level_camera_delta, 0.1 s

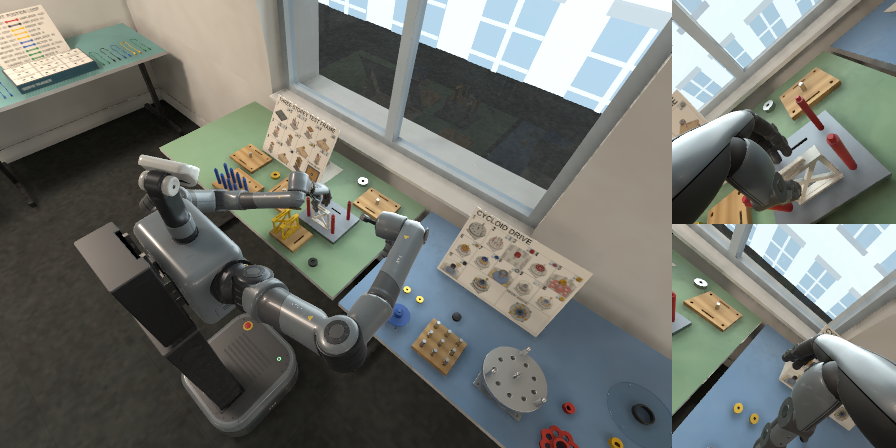R 225 903 659, 0 100 0, 68 0 73, 96, tips 17 -13 122, 29 106 123, 6 107 125, -18 107 121. L -30 1068 963, -1 100 -1, -66 -2 -75, 33, tips 16 -21 124, 26 -70 125, 6 -71 125, -13 -42 61. Base. Camera 1207, 2 78 63, 100 -3 0

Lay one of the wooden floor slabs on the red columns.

R500500500 L499476500500500500504t500501500i500498500m500498500r500501505 B500500500
